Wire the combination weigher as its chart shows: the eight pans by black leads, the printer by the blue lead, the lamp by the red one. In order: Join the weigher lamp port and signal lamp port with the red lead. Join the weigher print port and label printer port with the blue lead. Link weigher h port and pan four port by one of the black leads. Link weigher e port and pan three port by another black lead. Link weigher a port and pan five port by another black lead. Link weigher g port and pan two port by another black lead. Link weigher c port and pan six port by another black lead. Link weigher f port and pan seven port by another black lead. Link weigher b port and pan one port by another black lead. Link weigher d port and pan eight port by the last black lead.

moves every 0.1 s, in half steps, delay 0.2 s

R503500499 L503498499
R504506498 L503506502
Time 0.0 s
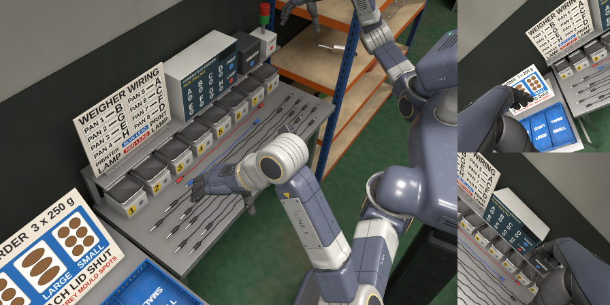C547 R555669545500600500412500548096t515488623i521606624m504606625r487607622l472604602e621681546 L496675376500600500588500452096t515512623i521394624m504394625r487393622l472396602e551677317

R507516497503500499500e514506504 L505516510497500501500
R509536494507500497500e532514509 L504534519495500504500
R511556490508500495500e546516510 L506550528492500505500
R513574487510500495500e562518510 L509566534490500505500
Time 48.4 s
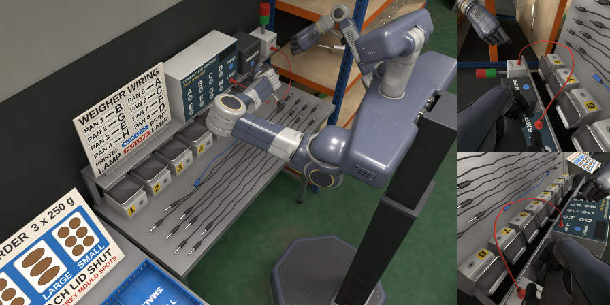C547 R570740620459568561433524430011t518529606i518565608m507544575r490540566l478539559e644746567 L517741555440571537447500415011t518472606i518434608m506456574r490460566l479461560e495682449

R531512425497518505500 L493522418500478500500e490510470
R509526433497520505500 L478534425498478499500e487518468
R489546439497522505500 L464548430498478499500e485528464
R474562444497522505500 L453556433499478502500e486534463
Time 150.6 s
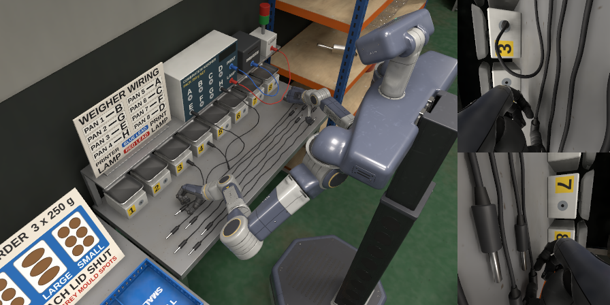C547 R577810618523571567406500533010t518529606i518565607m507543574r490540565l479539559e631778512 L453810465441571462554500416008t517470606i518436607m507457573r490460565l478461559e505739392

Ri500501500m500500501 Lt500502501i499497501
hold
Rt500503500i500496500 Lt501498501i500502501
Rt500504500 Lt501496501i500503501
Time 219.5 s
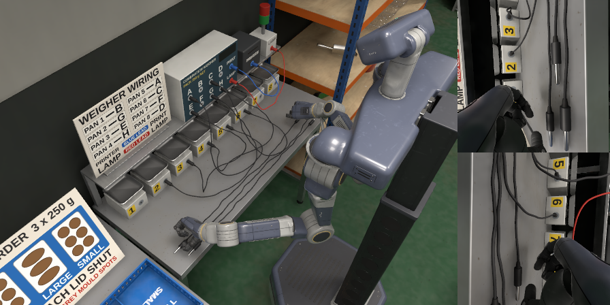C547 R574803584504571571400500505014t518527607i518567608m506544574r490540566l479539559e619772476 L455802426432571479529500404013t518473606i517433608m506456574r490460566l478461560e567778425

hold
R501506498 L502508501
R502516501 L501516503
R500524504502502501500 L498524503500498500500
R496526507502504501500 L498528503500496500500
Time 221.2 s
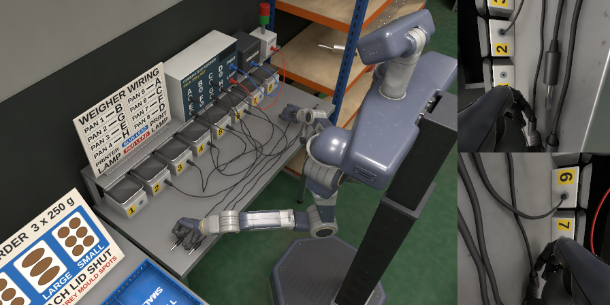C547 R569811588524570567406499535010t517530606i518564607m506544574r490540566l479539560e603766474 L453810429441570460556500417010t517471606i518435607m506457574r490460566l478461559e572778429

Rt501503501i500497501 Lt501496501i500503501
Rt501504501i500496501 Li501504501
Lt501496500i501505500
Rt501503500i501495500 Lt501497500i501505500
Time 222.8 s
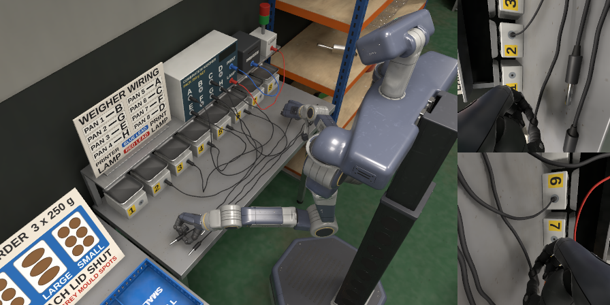C547 R569804586524571567406500535003t518534607i519559608m507544568r490540560l479540555e602764471 L454803429441571460556500417002t517466606i518441607m507456568r490460560l479460554e572778430

R503500499 Lm500500497r500499497l500500498
Rm500500497l500501498 L503496499
R500496500500498500500 L505488503500504500500
R498492503500494500500m500501498r499501499 L508476510500508500500m500499498r499499499l500499499
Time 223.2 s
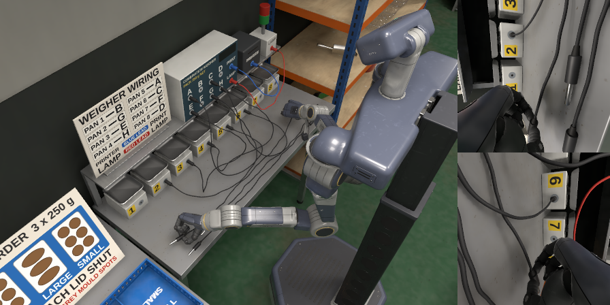C547 R569803586524571567406500535003t517534606i519559608m507544565r490541557l479541553e602764471 L454803429441571461556500417002t517466606i518441608m507456565r491460557l479460552e572778430

R496488507501488498500 L514456516500514500500
R494486510499484497500 L519440522500520500500
R493482512499482497500r500502499l500501499e546534543 L522424528500526500500r500498499l500499500
R490480512499480497500e554536553 L525412532501530498500t502492496i502508496
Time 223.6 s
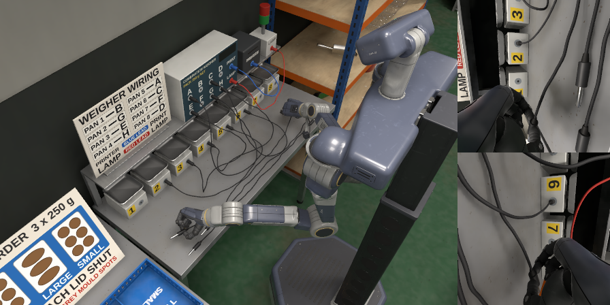C547 R568802587521570568404501528003t517534606i519559608m507545563r490541557l478541552e605767473 L456796432438571465549500413003t517466606i518441608m507455563r490459556l479459551e572778430

R487478513500478496500e557536559 L528410534501532498500t502490495i502509495
R486476510500478496500e562532567 L530412538500532500500t502489494i502511494
R488476511499476497500 L529416544500528500500t502487493i502512493
R489478514499476497500 L526418549501526498500t502485492i503513492
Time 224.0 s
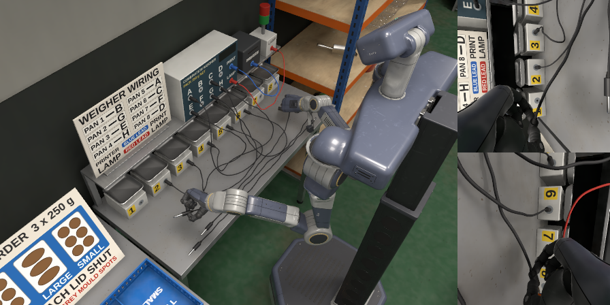C547 R565797590512569571401504513003t517534606i519559608m507545563r490543556l478542551e616774484 L461778440432571480528500404003t518466606i519441607m507455562r490457556l478458551e567779424

R493486512500478496500t501508496 L527422555501526498500i503514492
R492490509500478496500t501507497 L529426559501524498500
R493494507499478497500 L531428560501522498500
R496498507499478497500 L532428558500522500500
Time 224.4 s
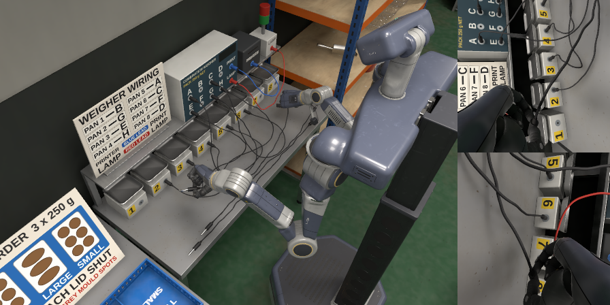C547 R562793593502569572400507496003t517534606i519559608m507545563r490543556l478542551e629778500 L467760452430571494508500400003t518466606i518442607m507455562r490457556l478458551e553777412

R497500508499478497500 L530428557500522500500t501486492i502512493
R497500508499478497500 L530428557501522498500t501487493i502511494
R497502508499478497500 L531432560501524498500t501489494i502510495e405444490
R497502508500476496500 L533440561500524500500t501487493i502511494
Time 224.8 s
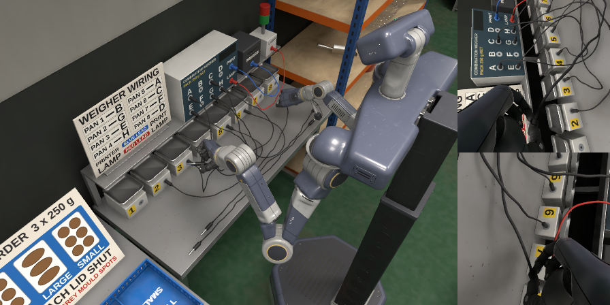C547 R560793595492570571403510479003t517534606i519559608m507545563r490543556l478542551e637778512 L474744465431572505492499400003t518466606i518442608m507455562r490457556l478458551e534770404

R497502508502476497500 L538454564500522500500t501486492i502512493
R496502507499478497500 L544468570503522499500t501490495i502509496
R496500507499478497500e526480552 L548482575503522499500t500493496i501506497
R497500508500478496500 L550492578500522500500
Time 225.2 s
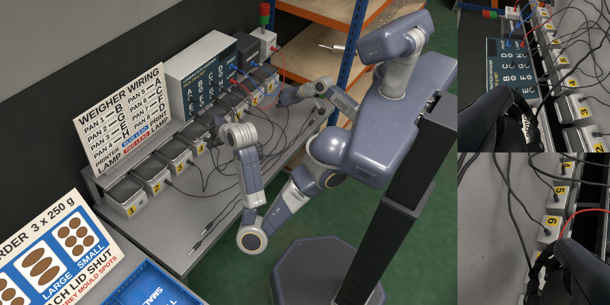C547 R558794596481570569408513462003t517534606i519559608m507545563r490543556l478542551e644775522 L481733480433572517474499403003t518466606i518442608m507455562r490457556l478458551e515758405

R497502508500478496500 L552498580500522500500
R497502508499478497500 L553500581502522501500
R497502508499478497500 L552502580502522501500
R495504508500476496500 L545502578500520500500
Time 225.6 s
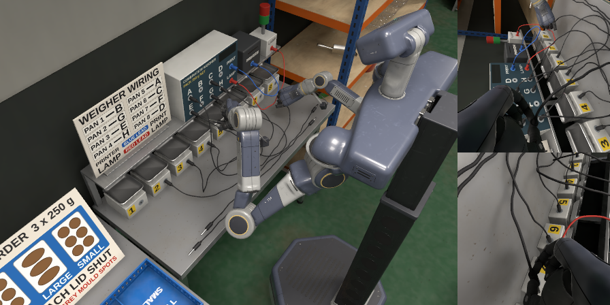C547 R557794598472570565416516448003t517534606i519558608m507545563r490543556l478542551e648771533 L492731498437572528459500409003t517466606i518441608m507455562r490457556l478458551e507753415

R495504508500476496500 L533512575501520498500t501492496i501508496e489488540
R495506508499478497500 L515524571503518499500t502490495i502509495
R493510512499478497500 L491538563503516499500t502488494i502511494
R489514514502478497500 L473550554500514500500t502487493i503512493
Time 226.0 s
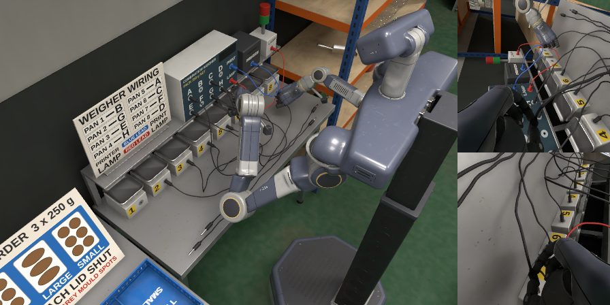C547 R555795600463572559427518434003t517534606i519558608m507545563r490543556l478542551e650767542 L501734516442573537445500416003t517466606i518441608m507455562r490457556l478458551e504750425

R486518515502482497500 L459558547500514500500t502485492i503513492
R480522516499484497500 L451562545502512501500t502485491i502514491
R478520517501488498500 L450556542503510499500t502485492i499515491
R477514518501492498500 L452544539503508499500
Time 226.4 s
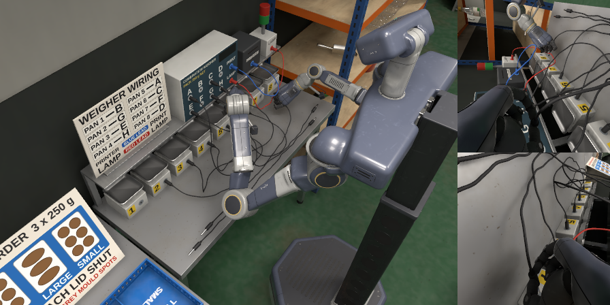C547 R552799604457572554439520424003t517534606i519558608m507545563r490543556l478542551e647763549 L494745529447573543437499423002t517465606i522442608m507455562r490457556l478458551e506753429

R479508515 L459530531502504501500
R481504512 L469520523
R487500509 L480510513t503486492i502514491
R493498507 L487502506t502490495i501510494
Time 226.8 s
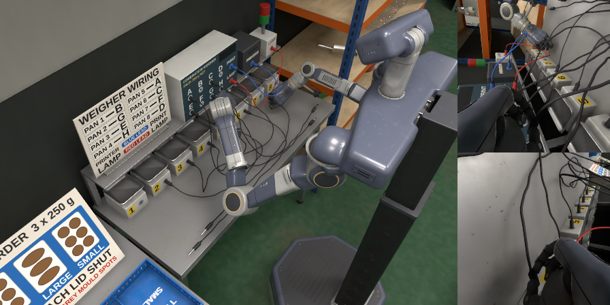C547 R547803607455573551443521420003t517534606i519558608m507545563r490543556l478542551e642759555 L485754538449573546433500426002t516466606i519442608m507455562r490457556l478458551e507753431

L493498503t502492497i501508496
hold
Lt501492496
hold
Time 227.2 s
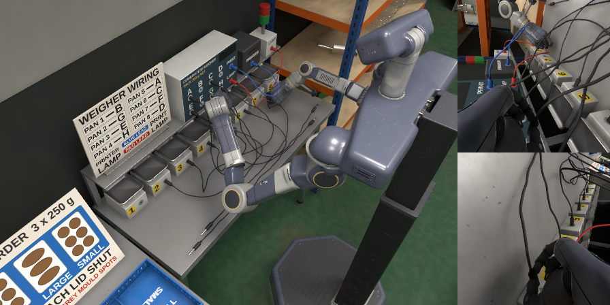C547 R545803609455573551443521420003t517534606i519558608m507545563r490543556l478542551e640758557 L482755540449572546433500426003t517466607i519442608m507455562r490457556l478458551e506752433

hold
hold
R500498496 L500500496
R499498494 L501500494
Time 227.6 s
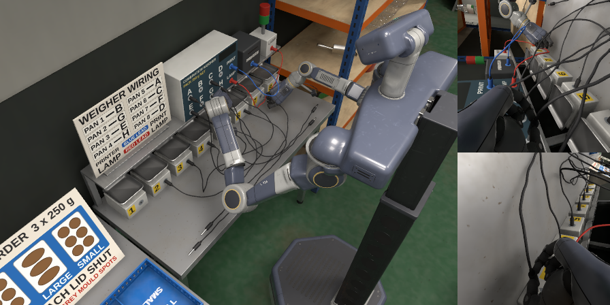C547 R545803609455573551443521421003t517534606i519558608m507545563r490543556l478542551e640759557 L482755540449572546433500426002t517466607i520442608m507455562r490457556l478458551e506752433

hold
hold
hold
R498498499 L497498501498496499500
R496498502498500499500 L493496503498490496500
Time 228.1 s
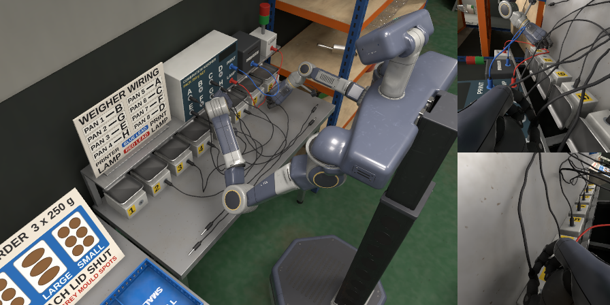C547 R545803609455573551443521421003t517534606i519558608m507545563r490543556l478542551e640759557 L482755539449572546433500426002t517466607i520442608m507455562r490457556l478458551e506752433

R492496505 L492496505498490496500
R492496505499500497500 L493498507497492498500
R492498505 L492498505
R492498505500500500500 L493498503
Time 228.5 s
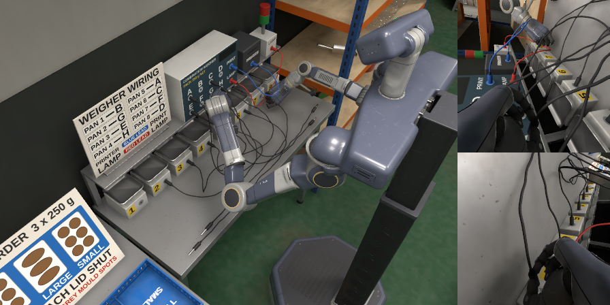C547 R544803609455573551443520420003t517534606i519558608m507545563r490543556l478542551e639758558 L481755540448574542437500422002t517466607i520442608m507455562r490457556l478458551e505751434

R492498505 L492498505
R492498505 L492498505
R494498501e494490510 L493498503
R497498501 L496498502
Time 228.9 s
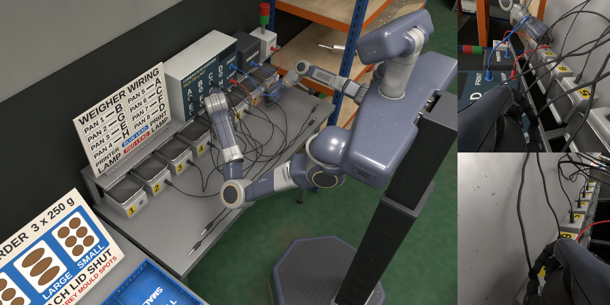C547 R542803611456574551443520420003t517534606i519558608m507545563r490543556l478542551e637757560 L479755542447575540439499421002t517466607i520442608m507455562r490457556l478458551e505750436

hold
L499498497
hold
hold
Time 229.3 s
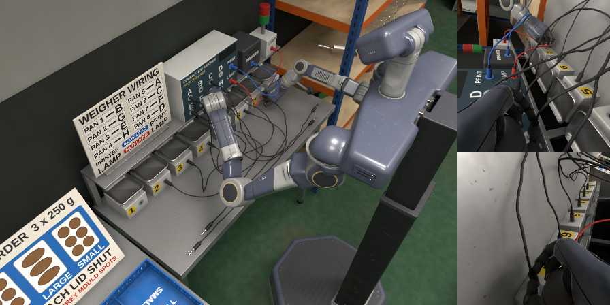C547 R541803611456574551443521420003t518534606i519558608m507545563r490543556l478542551e636755561 L478755543447575540439500421002t517466607i520442608m507455562r490457556l478458551e504749437

R497498501 L497498501
R492498505 L493498503
R490498505 L491498506t501491495i500509495
R489498507t501508496i501492496 L491500506t501490495i501510495
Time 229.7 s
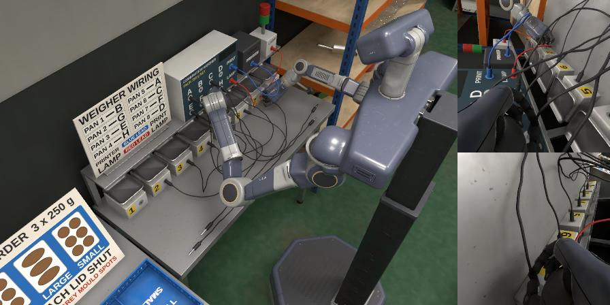C547 R541803612456574551443520420003t518534606i519558608m507545563r490543556l478542551e636755561 L478755543447575540439499421002t517466607i520442608m507455562r490457556l478458551e504749437

Rt501510495i502490495 L492500505t501488494i501512494
Lt501490495i502509495
Rt500507496i501493496m500499503r500499502l500499501 Lt500497498i500503498
Rt499501499i499500499m500499506r500499504l501498505 Lt500501500i500499500
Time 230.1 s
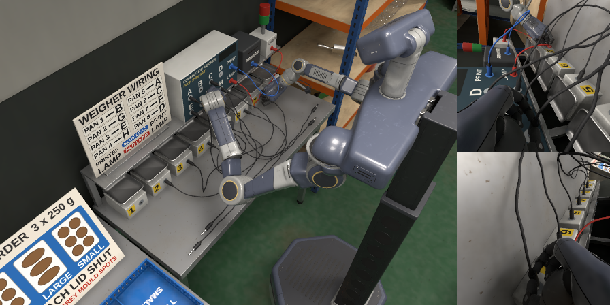C547 R539803613456574551443520420003t518534606i519558608m507545563r490543556l478542551e634754562 L476755544447575540439499421003t517466607i518442608m507455562r490457556l478458551e504748438

Rt499496501i498505500m500497508r500498508l501498506 Lt500503500i500498500
Rt499495501i498506500m500499508r500499505l501498507 Lt500504501i500496500
Ri498506500m500500506 Lt500504500i500496500
Rt500499500i500502500r500500502 Lt500502500i499496500m500501502r500501502l500501501
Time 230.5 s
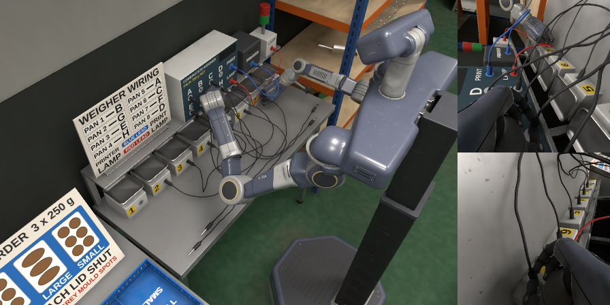C547 R539802613456574551443520420003t518533606i519560608m507543568r490542560l479540555e634754562 L476755544447575540439499421004t517467606i518441608m507455562r490457556l478458551e504748438

Rl500500501 Lm500501506r500502504l501502503
Ri500499500r500500502 L503500495r500503505l501502505
R510500492502502504500 L508502491503500502500m500500506r500501506
R518502486506504506500r500499501 L514502485505500503500m500500506
